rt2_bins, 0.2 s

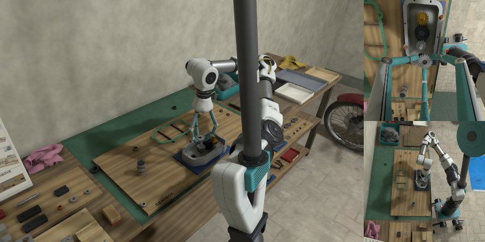R 353 -189 144, -1 2 -100, -82 57 2, 37, tips 0 -24 199, 22 14 199, -22 14 199. Base. Camera -138 632 872, 48 -67 -56, -80 -60 3

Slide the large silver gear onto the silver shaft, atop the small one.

0 131 117 125 128 128 128 223 128 128 128 128 128 128 128 128 128 128 128 128
